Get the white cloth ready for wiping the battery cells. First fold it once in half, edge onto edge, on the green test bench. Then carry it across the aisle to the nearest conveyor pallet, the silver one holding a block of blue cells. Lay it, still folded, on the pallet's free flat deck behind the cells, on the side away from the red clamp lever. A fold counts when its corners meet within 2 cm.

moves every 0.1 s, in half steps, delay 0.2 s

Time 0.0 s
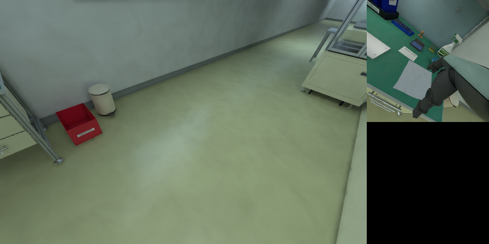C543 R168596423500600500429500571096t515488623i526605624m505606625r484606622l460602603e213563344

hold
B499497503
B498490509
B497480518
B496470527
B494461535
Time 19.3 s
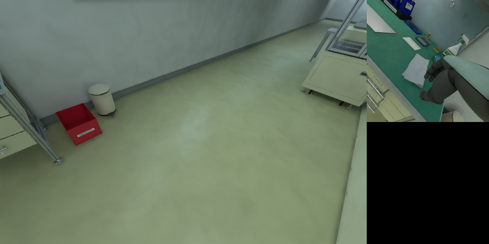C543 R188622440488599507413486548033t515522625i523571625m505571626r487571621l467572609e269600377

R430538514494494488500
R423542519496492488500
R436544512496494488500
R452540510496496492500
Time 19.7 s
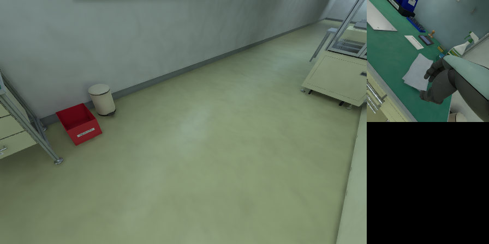C543 R177628442493600503411493546032t515523625i523570625m505570626r487570621l467571609e264599381

R464536507498496496500
R482534505
R494530502
R500526500
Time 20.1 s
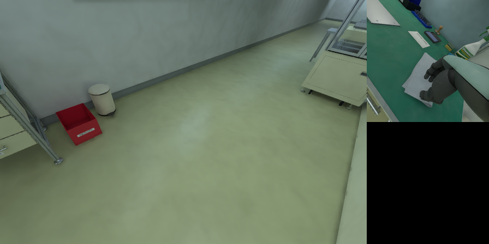C543 R168637444499600500410499543032t515523625i523570625m505570626r487570621l467571609e257597387

R500522498500500500500
R500518500
R500514500
R500508500
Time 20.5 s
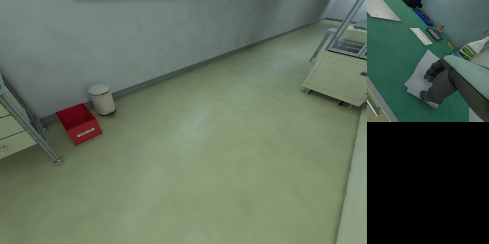C543 R167642444499600500410499543032t515523625i523570625m505570626r487570621l467571609e257597386

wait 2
Rt500503500i500498500m500498500r500499500l500498500
Rt500506500i500495500m500494500r500496500l501495500
hold
Rt500506500i500495500m500494500r500496500l501495500
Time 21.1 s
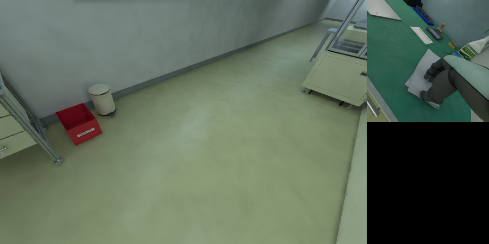C543 R167643444499600500410499543031t515523625i522569625m505569626r487570621l467570609e257597385

Rt501505500i500495500m500494500r500496500l501495500
Rt501505500i500495500m500494500r500496500l501495500
Rt500505500i500495500m500494500r500496500l501494500
Rt500505500i500495500m500494500r500496500l501494500
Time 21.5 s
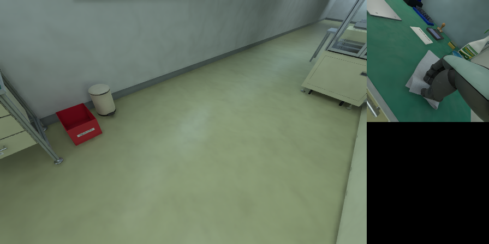C543 R167643444499600500410499543017t515530625i522563625m505562626r488565621l468564610e257597385

Rt500505500i499495500m500494500r500496500l501494500
Rt500506500i499494500m500494500r500496500l501494500
Rt500506500i499494500m500494500r500496500l501494500
Rt500506499i499494499m500494499r500496500l501494500
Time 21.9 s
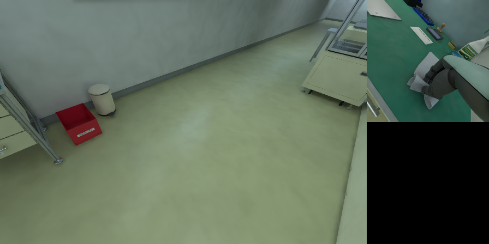C543 R167643444499600500410499543005t515536625i521557626m505554626r488560621l470556610e257597385

Rt500508499i499493498r500496500
Rt501507498i500496499m500497498r501494500
Rt501512496i499494498m500496498r501492500
Rt502515495i499492497m500494497
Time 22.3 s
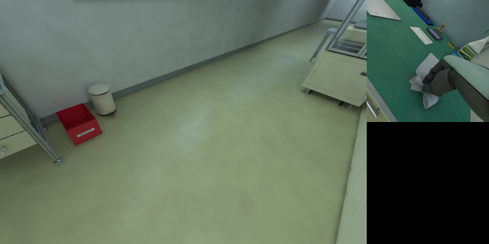C543 R167643444499600500410499543000t515538625i521552626m505550627r488555621l471550610e257597385

hold
hold
hold
R502486500504500506500
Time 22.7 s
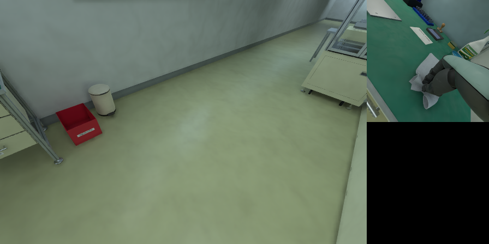C543 R167643444499600500410499543000t515538625i521552626m505550626r489547621l472549610e257597385

R500466500506500514500
R496450502509500520500
R490440506511500522500
R484432507511500524500
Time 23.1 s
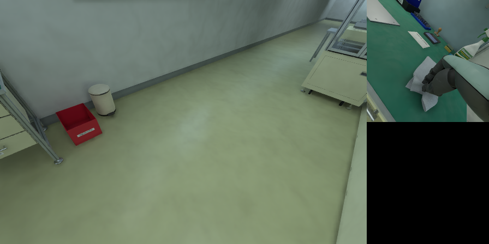C543 R167638444492600504410491542000t515538625i521552626m505550626r489547621l472549610e259598384

R480424509511500526500
R480418509511500528500
R486418506513500528500
R498424500513502526500
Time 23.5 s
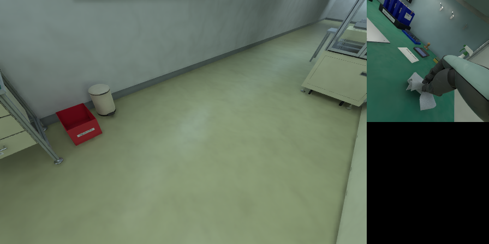C543 R162622447474596512414471541000t515539625i521552626m505550626r489547621l472549610e261598382

R512428492511506524500
R529432481511510524500
R543434472513514524500
R557438464513520522500
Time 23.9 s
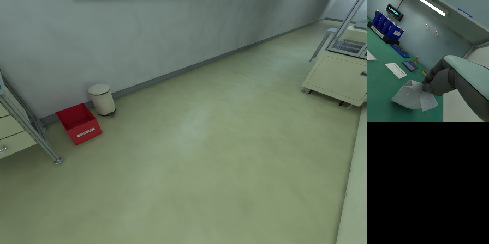C543 R163604446456587522422451540000t515539625i521552626m505550626r489547621l472549610e264599379

R561444462511520520500
R541466475508512512500
R514490494
R500498502500502500500
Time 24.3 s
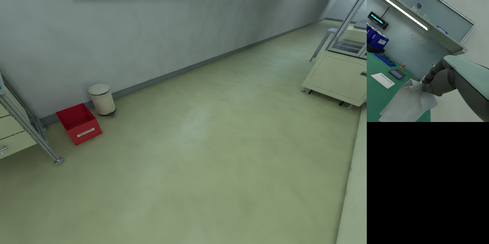C543 R174590439447577536437436544000t515539625i521552626m505550626r489547621l472549610e278600364

hold
hold
hold
hold
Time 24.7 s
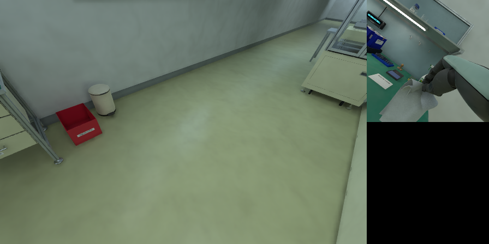C543 R175590439447577537438436544000t515539625i521552626m505550626r489547621l472549610e280600363

hold
hold
B498502502
B495504507
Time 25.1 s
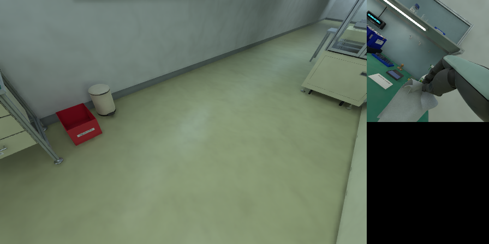C543 R175590439448577537437436544000t515539625i521552626m505550626r489547621l472549610e280600363

B490506514
B485508521
B480511527
B475514533
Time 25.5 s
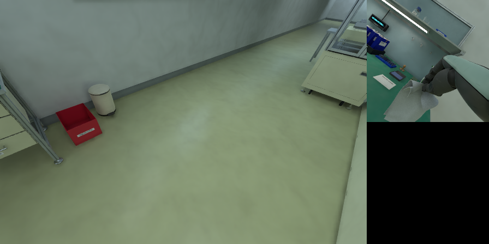C543 R175590434446577535436436542000t515539625i521552626m505550626r489547621l472549610e282600361

B470516540
B466518546
B463520551
B459522555
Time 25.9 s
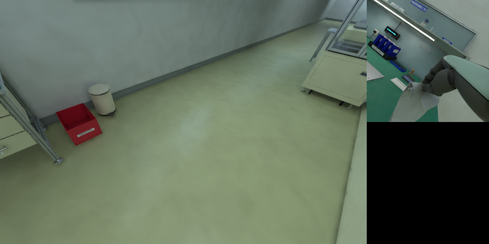C543 R179590414443577529432436535000t515539625i521552626m505550626r489547621l472549610e292600354

B455523560
B451525565
B449526569
B446527572
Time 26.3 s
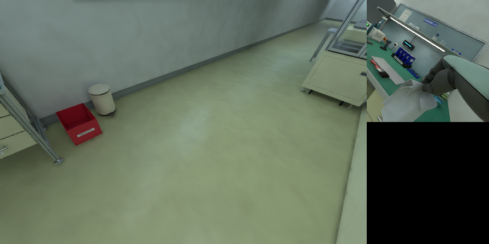C543 R190590383439577519427436522000t515539625i521552626m505550626r489547621l472549610e311600345

B444528575
B442529577
B440530579
B439531581
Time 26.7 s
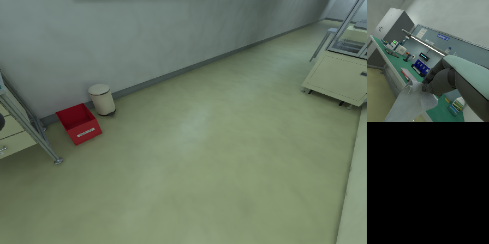C543 R212590348436577504423436505000t515539625i521552626m505550626r489547621l472549610e337600339

B438531582
B438530582
B438530582
B439530581
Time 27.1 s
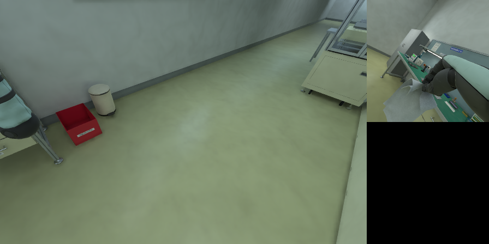C543 R244590316437577488425436486000t515539625i521552626m505550626r489547621l472549610e368600339

B441530579
B442529578
B443528575
B445528573
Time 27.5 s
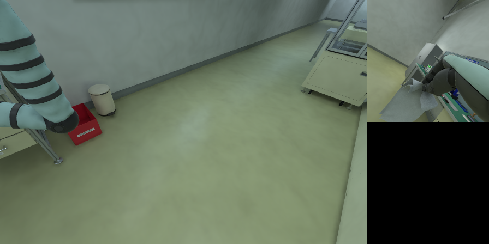C543 R283590293442577473430436467000t515539625i521552626m505550626r489547621l472549610e398600346

B448527570
B451525566
B454523561
B458522557
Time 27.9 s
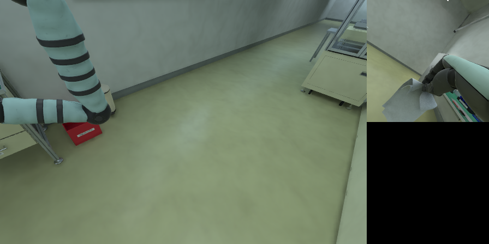C543 R322590282450577460440436453000t515539625i521552626m505550626r489547621l472549610e422600359

B462520552
B466518546
B470517540
B475515535
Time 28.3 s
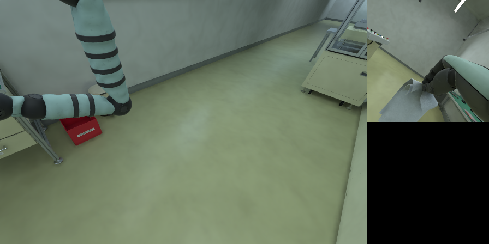C543 R353590279457577452449436443000t515539625i521552626m505550626r489547621l472549610e439600373

B479512529
B484509522
B489506515
B493504509
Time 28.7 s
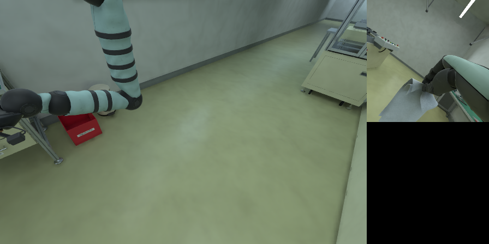C543 R371590280462577448455436438000t515539625i521552626m505550626r489547621l472549610e448600383

B498502504
B502503505
B506507510
B509512517
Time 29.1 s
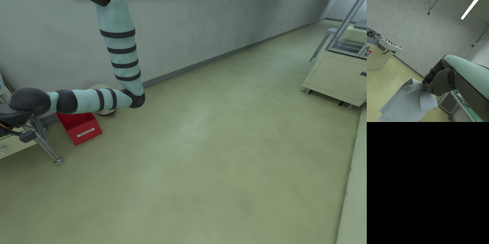C543 R375590281464577447456436437000t515539625i521552626m505550626r489547621l472549610e450600386

B512516524
B515520531
B519525537
B522529543
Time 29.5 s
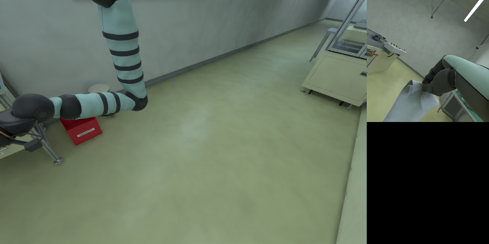C543 R384590273466577445460436435000t515539625i521552626m505550626r489547621l472549610e454600382

B524533548
B526537553
B528540558
B530543563
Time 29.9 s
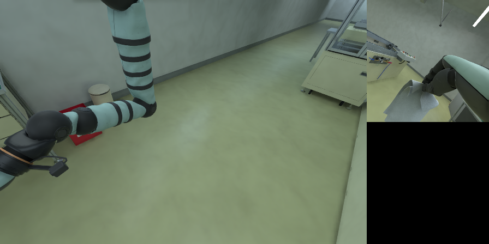C543 R414590252475577441470436429000t515539625i521552626m505550626r489547621l472549610e465600372

B532546567
B534548571
B535550573
B537553576
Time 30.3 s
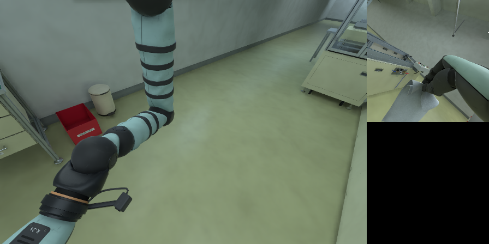C543 R459590232487577437485436425000t515539625i521552626m505550626r489547621l472549610e483600360

B538555578
B538556581
B538556582
B539556582
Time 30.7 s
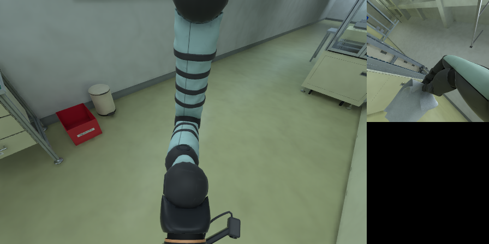C543 R516590220503577436503436423000t515539625i521552626m505550626r489547621l472549610e508600351

B539557581
B539557581
B538556580
B537554579
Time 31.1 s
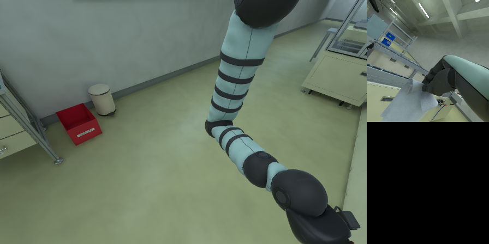C543 R577590223519577439522436427000t515539625i521552626m505550626r489547621l472549610e537600348

B536553577
B536551574
B534549571
B532546567
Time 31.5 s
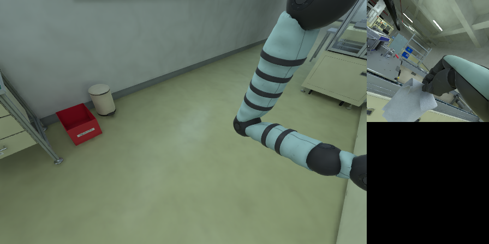C543 R634590241533577445540436434000t515539625i521552626m505550626r489547621l472549610e565600352

B531543563
B529540559
B527537554
B524533549
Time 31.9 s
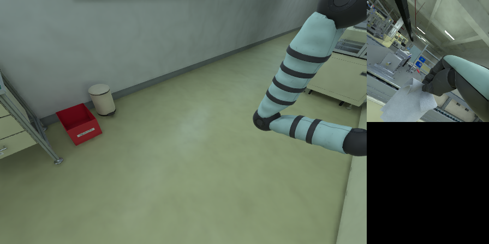C543 R677590266544577453552436444000t515539625i521552626m505550626r489547621l472549610e587600361

B521529543
B518525537
B516520531
B513516525
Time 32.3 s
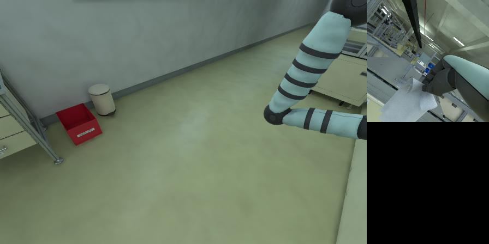C543 R704590289550577460560436452000t515539625i521552626m505550626r489547621l472549610e602600370

B509512518
B506508511
B503503505
B504498505
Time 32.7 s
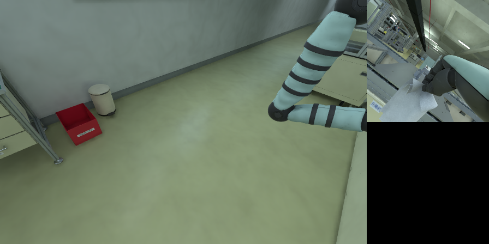C543 R715590301553577464563436456000t515539625i521552626m505550626r489547621l472549610e609600375

B511491510
B520483518
B529477526
R502500498 B537472533
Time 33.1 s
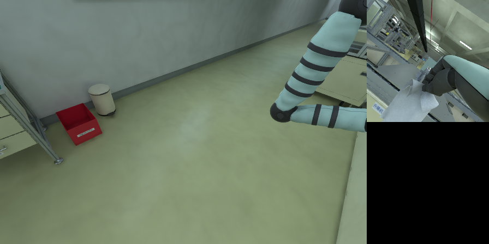C543 R720590301554577465564436458000t515539625i521552626m505550626r489547621l472549610e611600374

B543468539
B547464543
B549462545
B550461546
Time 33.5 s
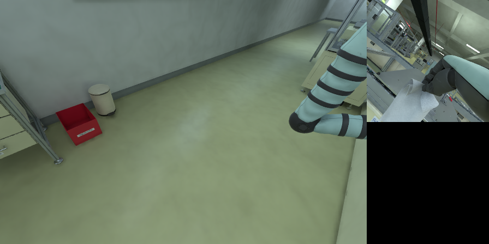C543 R739590298557577470568436464000t515539625i521552626m505550626r489547621l472549610e625600359

B550462545
B547464543
B543467539
B533469533
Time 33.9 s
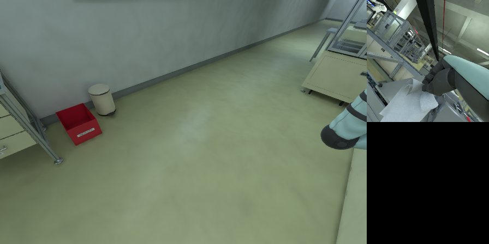C543 R772590295561577479573436475000t515539625i521552626m505550626r489547621l472549610e646600341

B522472527
B513478520
B507487512
hold
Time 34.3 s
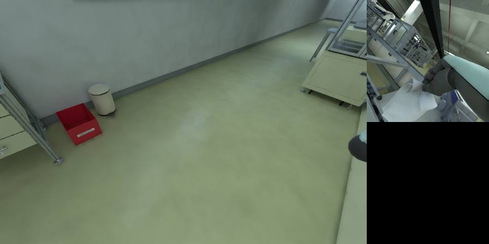C543 R790590295562577485575436483000t515539625i521552626m505550626r489547621l472549610e663600328

hold
hold
hold
hold
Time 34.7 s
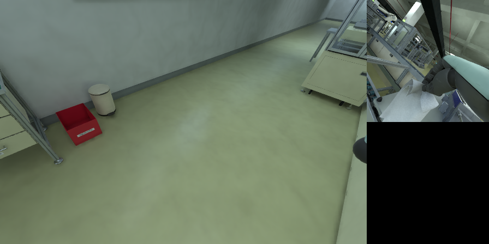C543 R792590295563577487575436484000t515539625i521552626m505550626r489547621l472549610e665600325

hold
hold
hold
hold
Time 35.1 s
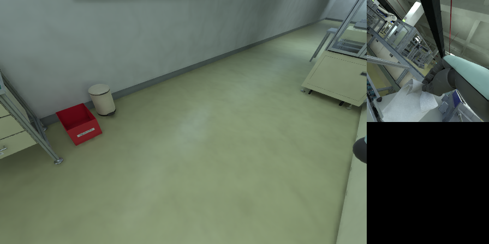C543 R792590295563577486575436484000t515539625i521552626m505550626r489547621l472549610e665600325

R535500469500504500500
R570500438500508500500
R586498427500510500500
R576502431500512502500
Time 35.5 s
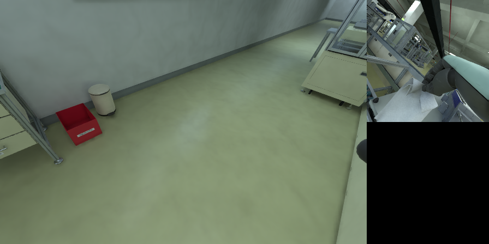C543 R797590291562577485575436482000t515539625i521552626m505550626r489547621l472549610e669600324

R574500433500512502500
R576500433500512502500
R574502435500512502500
R570502440500512502500
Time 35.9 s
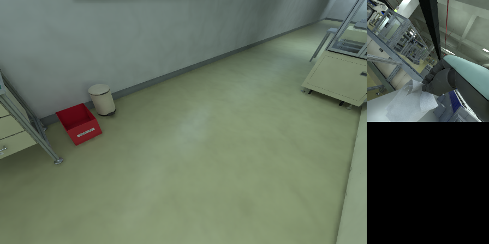C543 R814590275560577480573437475000t515539625i521552626m505550626r489547621l472549610e688599316

R568502442500514502500
R568502442500514502500
R568502444500514502500
R566504444500514502500
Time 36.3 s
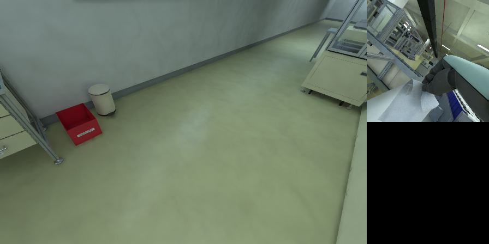C543 R830591261557579475572438468000t515539625i521552626m505550626r489547621l472549610e705594309

R564506446500514502500
R564506446502514504500
R564506448502516504500
R562510448502516504500
